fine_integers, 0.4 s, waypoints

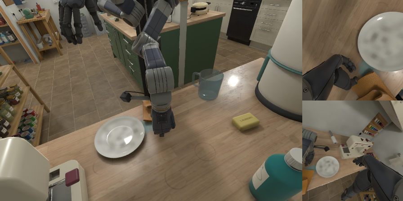R 517 62 365, 0 0 -100, 100 0 0, 96, tips 15 -12 123, 21 106 124, 4 106 125, -13 107 122, -28 104 102. L 558 276 41, -62 -27 -74, -68 -29 67, 20, tips 15 -31 123, 23 -65 125, 6 -66 124, -10 -40 65, -21 -39 59. Camera 917 421 487, -70 -31 -65, -33 94 -10
51740,6230,36543,22212,22212,-47,9600,1492,-1202,12307,2112,10563,12425,394,10632,12533,-1256,10667,12163,-2815,10435,10223,55789,27627,4149,20639,-13668,-5232,1956,1542,-3135,12316,2321,-6550,12474,639,-6633,12438,-987,-4012,6508,-2140,-3925,5864

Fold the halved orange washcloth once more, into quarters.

51767,6222,36553,22216,22210,-24,9600,1492,-1200,12307,2113,10562,12425,393,10631,12533,-1256,10666,12164,-2815,10434,10224,54868,25197,3276,20935,-13518,-5070,2830,1470,-2501,12419,2398,-6826,12534,638,-6858,12500,-991,-4019,6599,-2121,-3950,5946
